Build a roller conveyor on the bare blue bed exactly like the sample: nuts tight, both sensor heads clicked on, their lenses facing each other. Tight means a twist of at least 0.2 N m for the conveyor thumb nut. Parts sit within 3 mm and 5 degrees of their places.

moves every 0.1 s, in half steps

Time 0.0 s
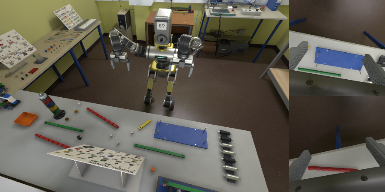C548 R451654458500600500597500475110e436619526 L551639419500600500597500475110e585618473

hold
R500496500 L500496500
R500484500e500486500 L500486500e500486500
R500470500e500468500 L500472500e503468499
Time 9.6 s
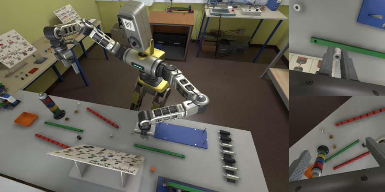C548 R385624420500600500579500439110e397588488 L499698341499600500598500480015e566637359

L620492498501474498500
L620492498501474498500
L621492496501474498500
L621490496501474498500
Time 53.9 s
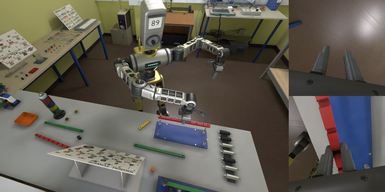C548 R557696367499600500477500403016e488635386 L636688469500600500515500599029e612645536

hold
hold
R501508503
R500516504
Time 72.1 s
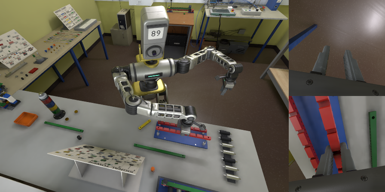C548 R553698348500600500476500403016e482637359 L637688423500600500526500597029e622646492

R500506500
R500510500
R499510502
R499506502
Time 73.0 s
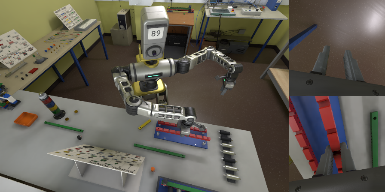C548 R553701348500600499477499403016e482639359 L637688423500600500526500597029e622646492

R501506503
R501510503
R500510500
R500510500
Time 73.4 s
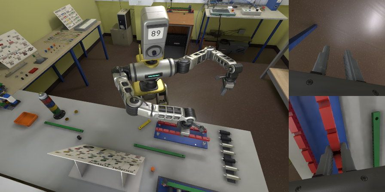C548 R553703348499600499477499403016e482640359 L637688423500600500526500597029e622646492

R500508500
hold
R500500500
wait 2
R500520500
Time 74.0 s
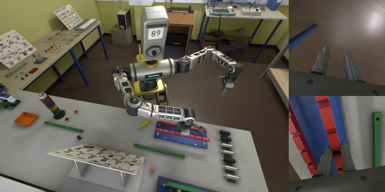C548 R553704348500600499477499403016e482640359 L637688423500600500526500597029e622646492

R500540500
R500542500
R500530500
R500516500
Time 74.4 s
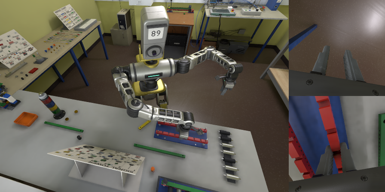C548 R553712348499600500477499403016e483645359 L637688423500600500526500597029e622646492

hold
hold
hold
R500500500500500500512
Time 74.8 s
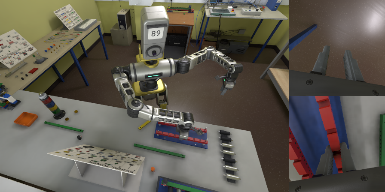C548 R553713348500600499477499403016e483645359 L637688423500600500526500597029e622646492

hold
hold
hold
R497488501 L498504487
R496466500 L495510466
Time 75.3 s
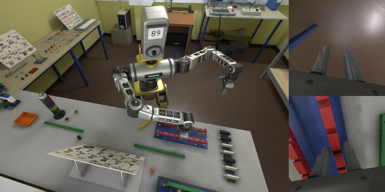C548 R553713348500600499477499403028e483645359 L637688423500600500526500597029e622646491

R470450496 L492518437500498500504
R430446495 L490526405
R397454492 L485532386
R381464491 L485534379
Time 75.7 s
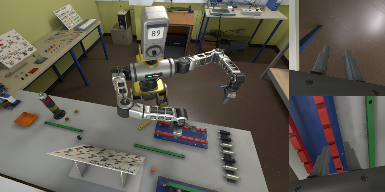C548 R539701347500600499477499403028e468638354 L635694403499600500525500597029e632643475

R374470492 L486534377498498499500
R372472491 L484534376
R371474492 L484534376498498499500
R373474493e380480525 L486532380e499498378
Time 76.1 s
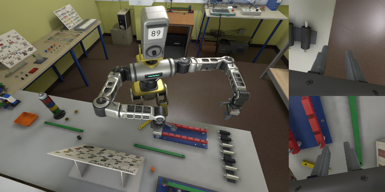C548 R511695345500600499477499403028e440633354 L631702375500600501524500597033e637643447

R376474493503500502500 L488528397498498499500
R377474491 L493518423
R394476494 L495512455
R422482497 L499504483
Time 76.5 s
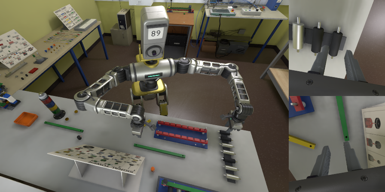C548 R486689343500600500477500403028e416631363 L629706358500600501523500597033e635643429

R453490497
hold
R496500500500500500500
hold
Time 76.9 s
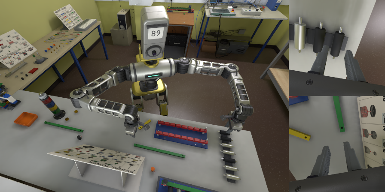C548 R480688343500600500477500403028e411632366 L629707358500600500523500597033e635643429

hold
L503526499
L504552500
L503558502
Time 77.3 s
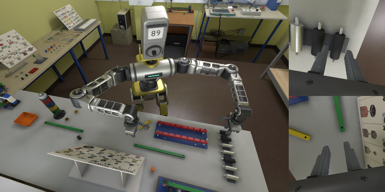C548 R479688343500600500477500403028e411632366 L630712358500600500523500597033e635645429

L500548500
L500528500500500500500
L500510500
hold
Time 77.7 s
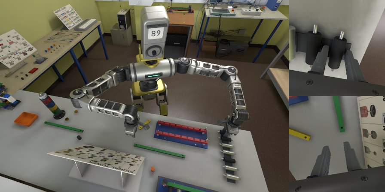C548 R479688343500600500477500403028e411632366 L630719358500600500523500597033e634647428

L500500500
L500500500500500500467
hold
hold
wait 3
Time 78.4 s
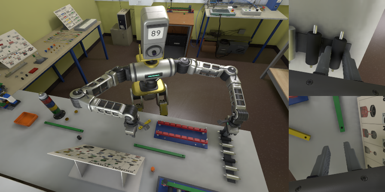C548 R479688343500600500477500403028e411632366 L630719358500600500523500597023e634647428

L500478500
L496454500500498500500
R500500500 L473432502500488500500
L444422504500476500500
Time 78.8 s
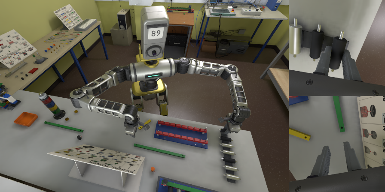C548 R480688343500600500477500403028e411632366 L627710358500600500519500598023e635644429

L418428504500464500500
L398444506502456501500
L388460507502452501500e492484472
L384472507500450500500e488484462
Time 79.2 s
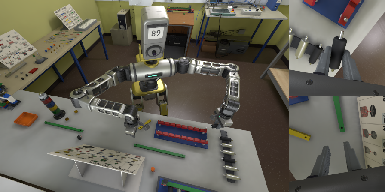C548 R480688343500600500477500403028e411631366 L606697359500600500488500599023e634641426

L381490507500448500500e484492453
L378504508501446503500e478496444
L378510508501446503500
L378514508500446500500
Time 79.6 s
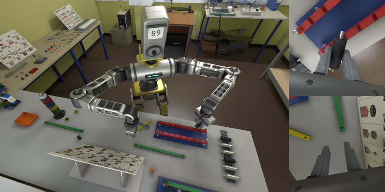C548 R480688343500600500477500403028e411632366 L579697361500600500450500586023e629639413

L378514508500446500500
L381514507499446502500
L381512507499446502500
L379514506499446502500e425504422
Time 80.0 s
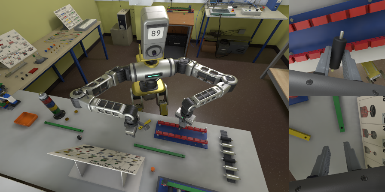C548 R480688343500600500477500403028e411632366 L552700363500600500419500559023e616641396

L382514506500448500500e417500429
L393516508500452500500
L419518507499464502500
L449516504499476502500
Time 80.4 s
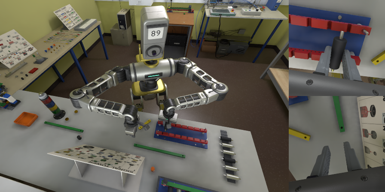C548 R479688343500600500477500403028e411632366 L529703364501600500404501529023e599642382

L476510502
hold
hold
hold
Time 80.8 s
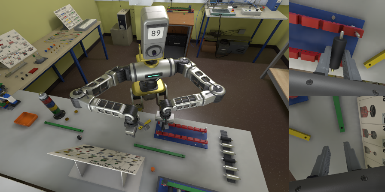C548 R480688343500600500477500403028e411632366 L526705365500600500403500524023e596643381

L501510498
L501520498500498500500
L500522500
L500518500
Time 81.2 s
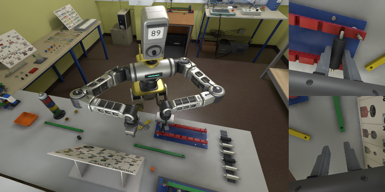C548 R480688343500600500477500403028e411632366 L526708364500600500403500523023e596645381

L500516500
L500514500
L500512500
L500508500
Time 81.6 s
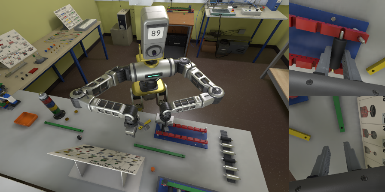C548 R480688343500600500477500403028e411632366 L526711364500600500403500523023e596647381

L500504500
hold
hold
L500500500500500500510
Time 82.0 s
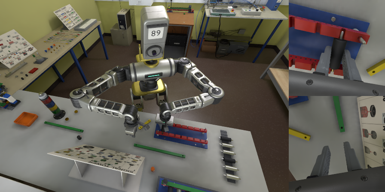C548 R480688343500600500477500403028e411632366 L526712364500600499403500523023e596647381

L500500500500500500506
hold
hold
L500496500
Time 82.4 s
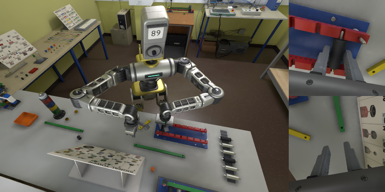C548 R480688343500600500477500403028e411632366 L526712364500600500403500523029e596647381

L503478499500502500500
L512456496500506500500
L548452487500522500500
L587458476500538500504
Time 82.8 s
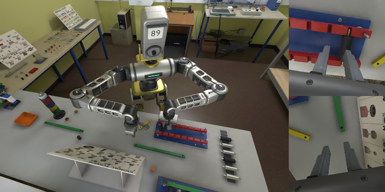C548 R479688343500600500477500403028e411632366 L534703362500600499406500535029e600643383

L610472468500550500500
L619484465500556500500
L622490464501556498500
L624490465501556498500
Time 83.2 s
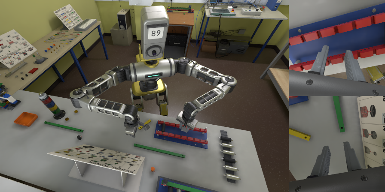C548 R480688343500600500477500403028e411632366 L560699354500600500428500569033e616641396

L624490465500558500500
L622490464500558500500e535492547
L622494464499558497500e527492540
L622502464499558497500e521500534
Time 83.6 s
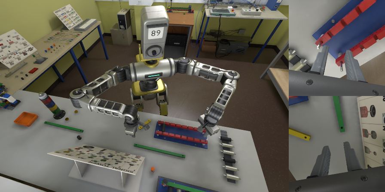C548 R480688343500600500477500403028e411632366 L588698347500600500464500593033e625640407

L621516466500556500500e514508523
L619528465500556500500
L617532465500554500500
L610532468499552497500
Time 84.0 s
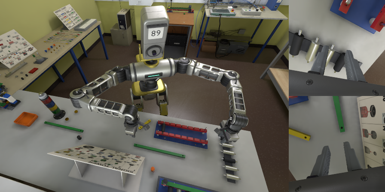C548 R480688343500600500477500403028e411632366 L614703339499600501505500600033e627642410

L585526475499542497500
L555516482498528499500
L527508490498514499500
hold
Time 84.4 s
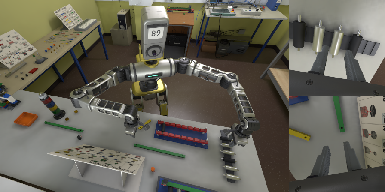C548 R480688343500600500477500403028e411632366 L625707336499600500522500597033e626644408

hold
hold
L498526499
L497552498
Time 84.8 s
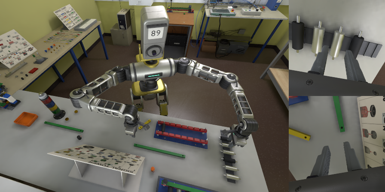C548 R480688343500600500477500403028e411632366 L625711336500600500523500597033e625645408

L498558499
L498548499500502500500
L498528499
L500510500
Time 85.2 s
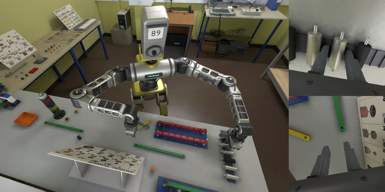C548 R480688343500600500477500403028e411632366 L625719336500600500523500597033e624649406

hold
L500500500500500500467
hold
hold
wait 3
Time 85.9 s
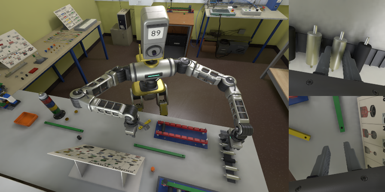C548 R480688343500600500477500403028e411632366 L625719336500600500523500597023e624649406

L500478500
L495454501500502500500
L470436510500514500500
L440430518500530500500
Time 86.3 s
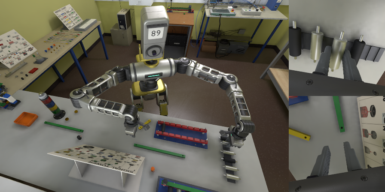C548 R480688343500600500477500403028e411632366 L622710337500600500528500596024e626646408

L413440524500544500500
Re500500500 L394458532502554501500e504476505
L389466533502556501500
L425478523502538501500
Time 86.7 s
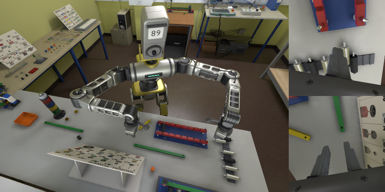C548 R480688343500600500477500403028e411632366 L600699343500600499562500579000e627641410

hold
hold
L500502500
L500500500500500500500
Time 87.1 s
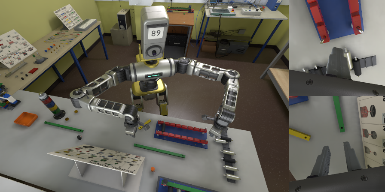C548 R480688343500600500477500403028e411632366 L597698344500600500566500575000e627640410

hold
hold
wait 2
L513508501500486500533
L531520503500470500500
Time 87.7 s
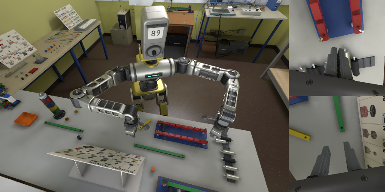C548 R479688343500600500477500403028e411632366 L599700344500600500560500580018e627641410

L547530503500456500500
L553534504500448500500
L546530505500452500500
L536522503500464500500
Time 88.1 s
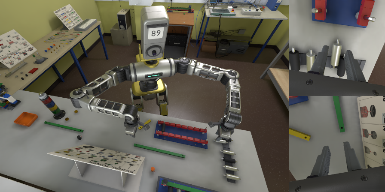C548 R480688343500600500477500403028e411632366 L609706345500600500529500596033e629643414

L519512500500480500500
hold
hold
L500498500
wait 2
